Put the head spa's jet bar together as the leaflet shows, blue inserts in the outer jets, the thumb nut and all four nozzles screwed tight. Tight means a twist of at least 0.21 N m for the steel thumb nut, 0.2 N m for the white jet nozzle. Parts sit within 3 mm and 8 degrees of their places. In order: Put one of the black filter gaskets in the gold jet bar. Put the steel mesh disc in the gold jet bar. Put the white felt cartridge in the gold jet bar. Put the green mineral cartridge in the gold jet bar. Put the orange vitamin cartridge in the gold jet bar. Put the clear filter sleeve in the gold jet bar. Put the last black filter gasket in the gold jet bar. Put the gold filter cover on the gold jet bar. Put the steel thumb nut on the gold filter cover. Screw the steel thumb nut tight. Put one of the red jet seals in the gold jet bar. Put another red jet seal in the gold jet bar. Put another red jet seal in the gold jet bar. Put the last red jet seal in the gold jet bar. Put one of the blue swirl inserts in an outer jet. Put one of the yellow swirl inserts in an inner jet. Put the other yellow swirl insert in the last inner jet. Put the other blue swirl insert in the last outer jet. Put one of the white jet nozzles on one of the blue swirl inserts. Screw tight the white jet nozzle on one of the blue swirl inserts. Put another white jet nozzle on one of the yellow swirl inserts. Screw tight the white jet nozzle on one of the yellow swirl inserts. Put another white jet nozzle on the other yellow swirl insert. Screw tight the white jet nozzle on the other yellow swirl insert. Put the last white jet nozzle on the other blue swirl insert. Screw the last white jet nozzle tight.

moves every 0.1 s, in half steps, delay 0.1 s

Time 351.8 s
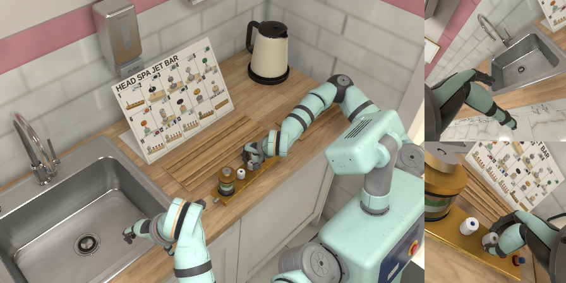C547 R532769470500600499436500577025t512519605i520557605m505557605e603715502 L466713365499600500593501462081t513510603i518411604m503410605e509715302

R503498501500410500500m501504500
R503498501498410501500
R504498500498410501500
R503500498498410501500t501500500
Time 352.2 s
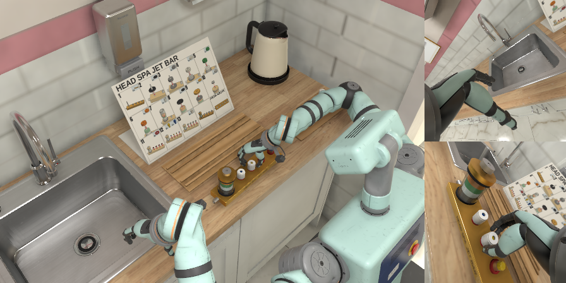C547 R533769470501600500402501519033t512516605i520561605m505562605e616729510 L466713365499600501593501462081t513510603i518411604m503410605e509715302

R502498499498418501500t501504500i500498500m500497500e510546501
R503498498498448501500t501506500i500496500m500495500
Ri500496500m500495500
Rt500505500i500496500m500495500
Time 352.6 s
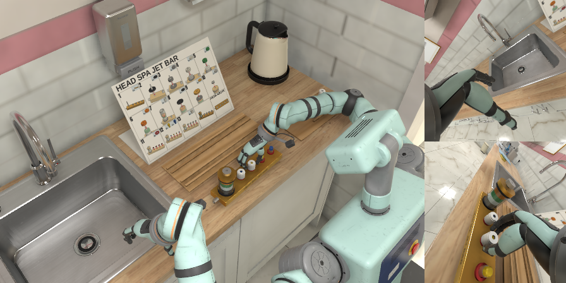C547 R533769470500600500407500464028t513519605i520560605m505560605e619737511 L466713365499600500593501462081t513510603i518411604m503410605e509715302

Rt500499500i500496500m500496500
Rt500501500i500501500m500499500
Rt500506499i500499500m500498499
R503496501500506500500t501512497i499497499m500496498
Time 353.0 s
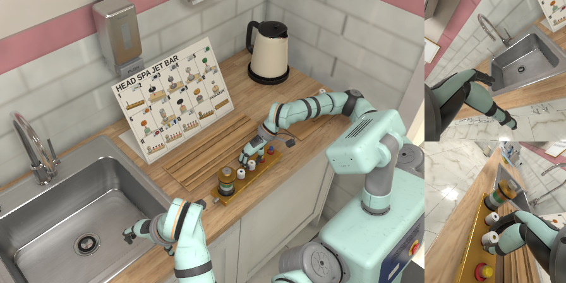C547 R533769470501600499407500463023t513520605i520557605m505556606e619738511 L466713365499600500593501462081t513510603i518411604m503410605e509715302

R503496501500544500500t501515496i499495499m500495498
R502498499500584500500
R501496497500600500500i500495499m499494498
R501496497500604500500t502513496
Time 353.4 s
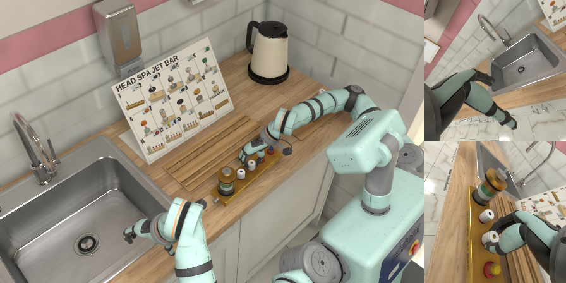C547 R533769470501600499400501505019t512523604i520556605m506555605e618733511 L466713365499600500593502462081t513510603i518411604m503410605e509715302

R500496500501606502500t503514496i499494499m499493498
R500496500501606502500m500493498
R502496499502606499500
R502496499502598499500t502512497i500496499m500496499
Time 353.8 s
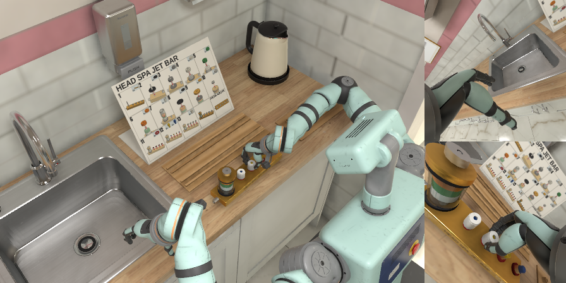C547 R533769470499600498434501576019t512523604i520555605m505554605e607718505 L466713365499600500593501462081t513510603i518411604m503410605e509715302

R500496500502560499500t501504499i500499499m500499499
R500494500502514499500t500499500i500501500m500501500
R503496501500462500500t501499500i500502500
R503500498499422498500t502499500i500502500m500502500e549578558
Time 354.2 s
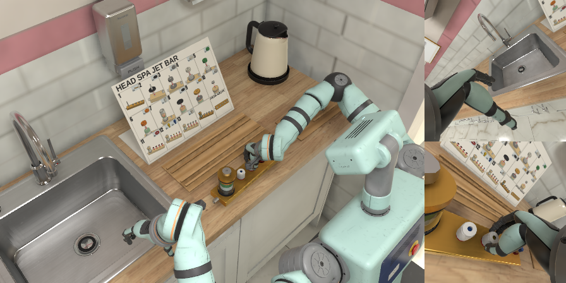C547 R533769470499600500460500592022t510521604i520555605m505556605e597707496 L466713365499600501593501462081t513510603i518411604m503410605e509715302

R504500500499408498500t501498500i500503500m500502500
R504500500498404501500t501496500i500505500m500505500
R503500498498402501500m500505500
R503500498500402500500
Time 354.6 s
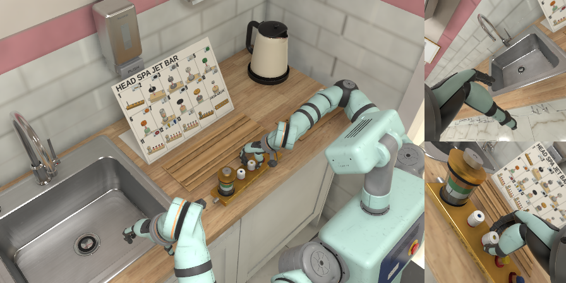C547 R533769470501600499410501544029t512518604i520560605m505559605e610724507 L466713365499600500593501462081t513510603i518411604m503410605e509715302

R503500501498402501500
R503500501498404501500i500501500
R501498502498404501500
R503498501498404501500
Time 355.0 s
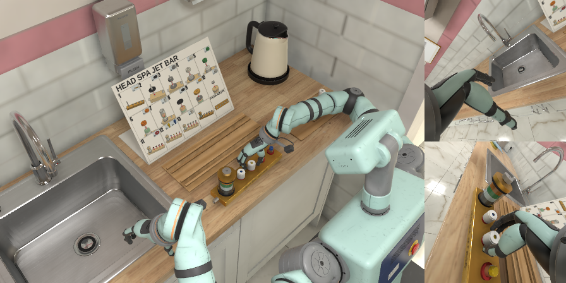C547 R533770470501600500404501472032t512517604i520562605m505562605e619735511 L466713365499600501593501462081t513510603i518411604m503410605e509715302

R504498500498404501500
R503498498498410501500t501503500i500498500m500497500
R503498496498444501500t501509500i500492500m500492500
R503498496500480500500t501502500i500498500m501500500
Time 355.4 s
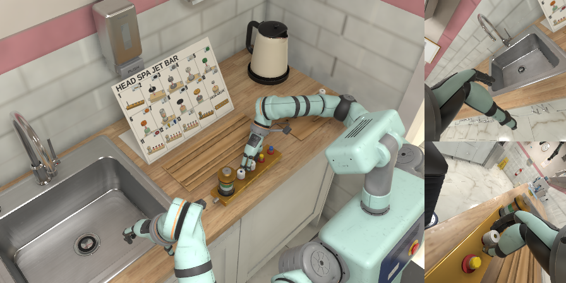C547 R533770471500600499442500418029t512518604i520561605m505559605e614741509 L466713365499600500593501462081t513510603i518411604m503410605e509715302

R503498498t500506499i500498500m500498500
Rt501511497i499497499m500496498
R503498501500500500500t501515496i499494499m500494498
hold
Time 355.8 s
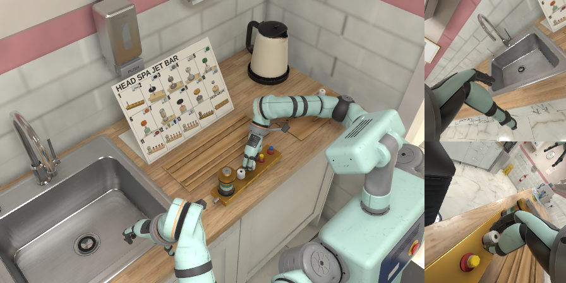C547 R533770470501600500446500416021t513523604i519556605m505556605e612742508 L466713365499600500593502462081t513510603i518411604m503410605e509715302

R502496499500506500500t501516495i500494498m500493497
R501498497500534500500t502521493i499491498m500490497
R503498496500560500500i499491497m499490496
R503496498500544500500t502523492m499490497
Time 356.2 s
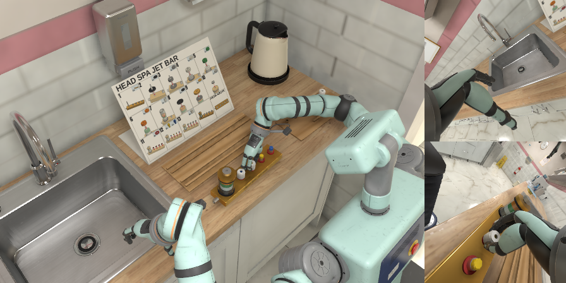C547 R533770470501600500432500427018t513524604i520554605m506555604e614741509 L466713365499600500593501462081t513510603i518411604m503410605e509715302

R502496499498516501500m499489496
Ri499492498
hold
R502498499500506500500
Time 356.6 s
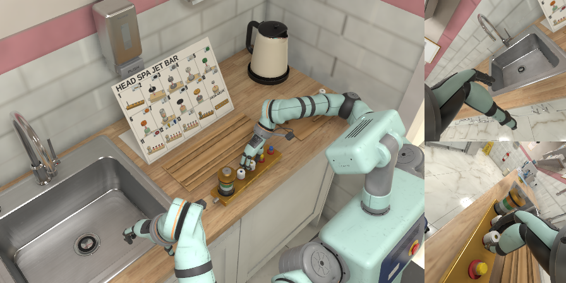C547 R533770470501600499423500437018t511524604i520554605m505555605e617740510 L466713365499600500593501462081t513510603i518411604m503410605e509715302

R502498499502534499500t505524491e509496504
R500498500500560500500
R501496502499544503500
R501496502501516502500
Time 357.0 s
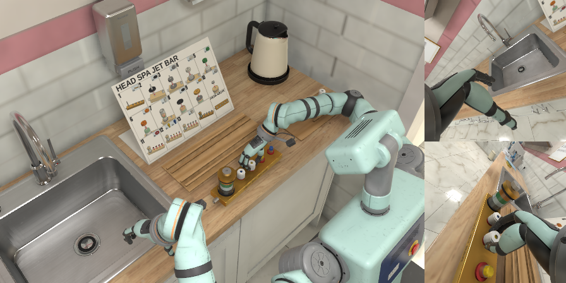C547 R533770470500600499408500461018t511524604i520553605m505556605e619738511 L466713365499600500593501462081t513510603i518411604m503410605e509715302

R501498502
hold
R501498502500506500500
R501498502500534500500
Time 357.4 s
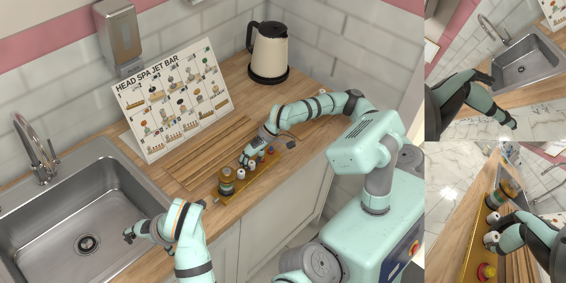C547 R533770470500600499407500464018t510524604i520553605m505556605e619737511 L466713365499600500593501462081t513510603i518411604m503410605e509715302

R501498502500560500500t507524491m500488495
R501498502500546500500
hold
Rt511524491m499487495
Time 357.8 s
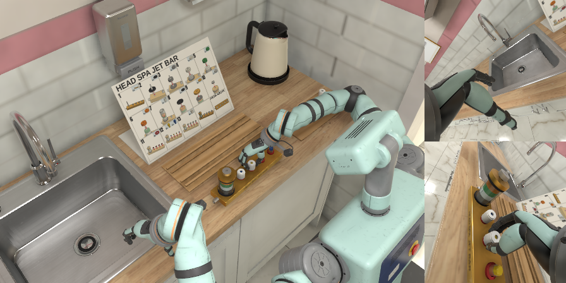C547 R533770470500600499400500494018t508524604i520553605m506556605e619733511 L466713365499600501593501462081t513510603i518411604m503410605e509715302

hold
R502498503500504500500
R500498504500518500500
R499498503500534500500
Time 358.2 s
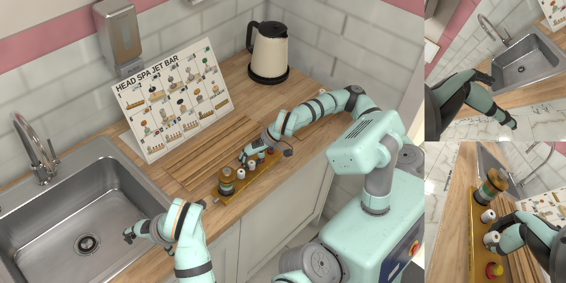C547 R533770470500600499400500499018t509524604i521553605m505556605e619732511 L466713365499600500593501462081t513510603i518411604m503410605e509715302

R499498503500540500500t512524491i497492497
R499498503500538500500
R501496502500526500500
hold
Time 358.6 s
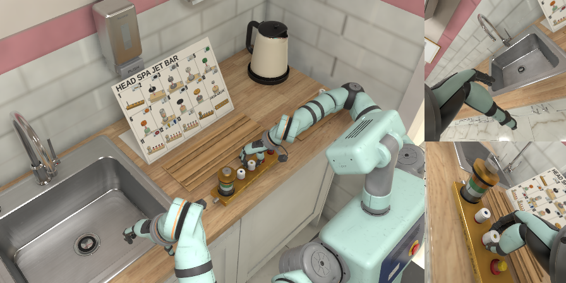C547 R533770471499600499403499524017t509524604i520554605m505553604e616729510 L466713366499600500593501462081t513510603i518411604m503410605e509715302

Rt513524490m499491496
hold
R501498497502502499500
R501498497499512498500t514524490i498490497
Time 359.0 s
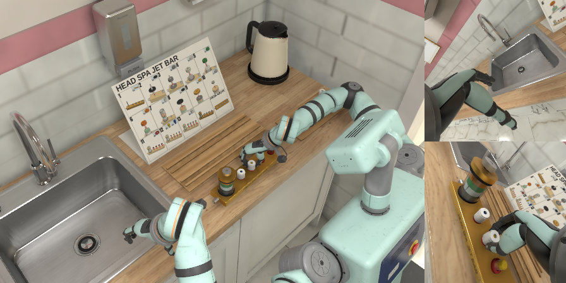C547 R533770471499600499403499525017t509524604i520554605m505553604e616728510 L466713365499600500593501462081t513510603i518411604m503410605e509715302

R501496497499520498500
R501496497500516500500
hold
hold
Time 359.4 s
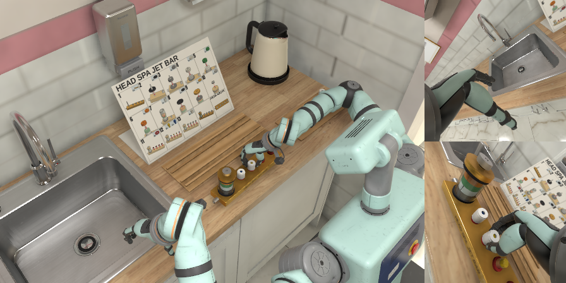C547 R533770471499600499406499534017t509525604i520554605m504553604e614727509 L466713365499600500593501462081t513510603i518411604m503410605e509715302

Rt511519494i498492498m500493498
Rt504506499i499497499m500498499
Rt500499500i500501500m500501500
Rt501499500i500501500m500501500
Rt502499500i500502500m500502500
R503498498t502498500i500503500m500502500
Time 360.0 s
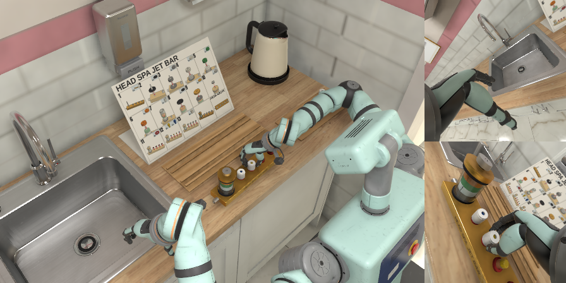C547 R533770471499600499406499535020t507522604i520555605m505555605e614726509 L466713365499600500593501462081t513510603i518411604m503410605e509715302

Rt503494500i500506500m500506500
Rt504492500i500507500m500508500
Rt504494500i500505500m500506500
Rt502498500m501503500
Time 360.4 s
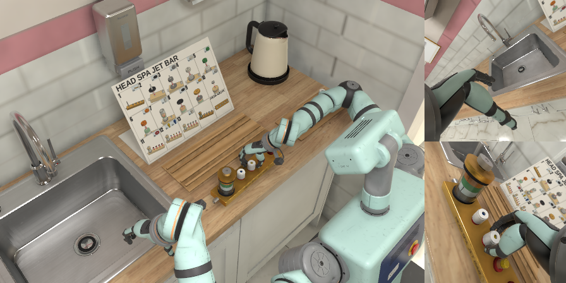C547 R533770470499600499406500535031t510517604i520561605m505560605e614726509 L466713365499600500593501462081t513510603i518411604m503410605e509715302

R503494501
R503474498t501500500
R506452499m500501500
R516448512500502500500
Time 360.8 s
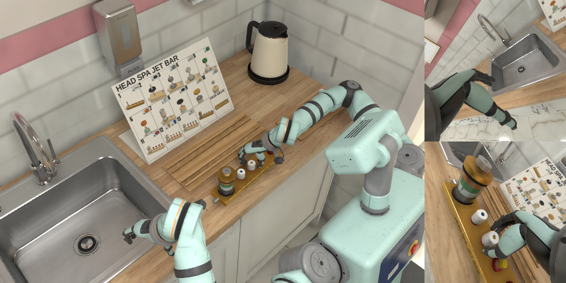C547 R533768470500600499406500535036t512515604i520563605m506563605e614725509 L466713365499600500593501462081t513510603i518411604m503410605e509715302

R531458531500506500500t500499500i500502500m500502500
R550468552500512500500
R564474569500516500500t500498500i500502500m500502500
R572480579500516500500
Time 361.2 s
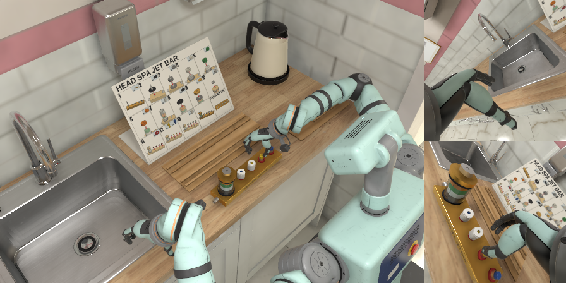C547 R541758479499600499409499541038t513514604i520565605m505565605e628718512 L466713365499600501593501462081t513510603i518411604m503410605e509715302

R576484581501516497500i500501500
R576486581501518497500
R576488581500518500500m500501500
R576492579500518500500
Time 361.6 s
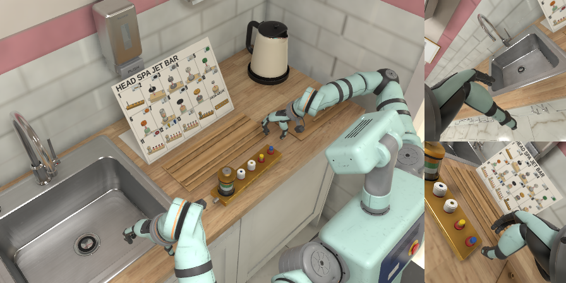C547 R555756495499600499414500551040t513513604i520566605m505566605e644717513 L466713365499600501593501462081t513510603i518411604m503410605e509715302

R577496576501518497500
R573500573501516497500
R571504573500516500500
R573506573500518500500
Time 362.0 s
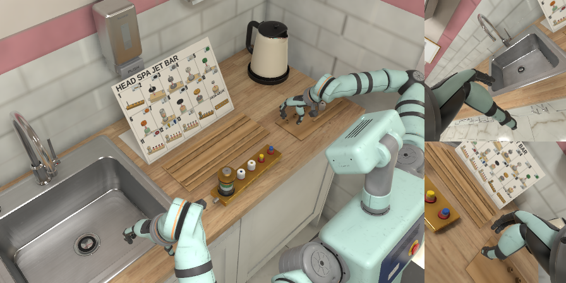C547 R571755512499600499421500562041t513513604i520566605m505567605e664716509 L466713365499600501593501462081t513510603i518411604m503410605e509715302

R576508574502518499500
R575512577502516499500
R573516576502516499500
R572522574500518500500
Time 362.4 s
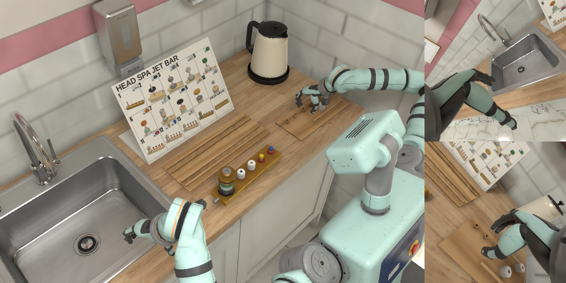C547 R590758531499600499431500572041t513513604i520566605m505567605e681714500 L466713365499600501593501462081t513510603i518411604m503410605e509715302

R571526570500518500500
R568526563502516499500
R558524554502514499500
R538520538500510500500
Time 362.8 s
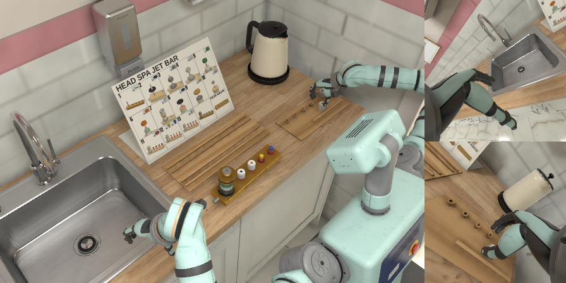C547 R605764546499600499441500580041t513513604i520566605m505567605e686713496 L466713365499600500593501462081t513510603i518411604m503410605e509715302

R518518524
R506512510
R503502501502500499500
hold
